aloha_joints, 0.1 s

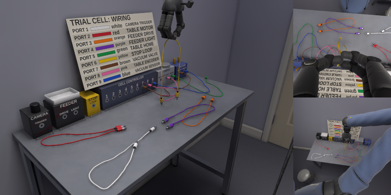R joints -30 132 19 127 -55 17 81, 590 -425 327, 1 -1 -100, 36 93 -1, 0, tips 0 -9 159, 15 5 160, -15 5 160. Torso joints 789. Camera 329 552 505, 33 -85 -41, -93 -36 0
[-0.521, 2.299, 0.326, 2.208, -0.957, 0.297, 1.421, 0.00, 0.000, -0.009, 0.159, 0.015, 0.005, 0.160, -0.015, 0.005, 0.160, 0.789]

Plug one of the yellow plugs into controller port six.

[-0.531, 2.255, 0.281, 2.215, -0.949, 0.241, 1.381, 0.00, 0.000, -0.003, 0.155, 0.015, 0.001, 0.158, -0.015, 0.000, 0.157, 0.789]
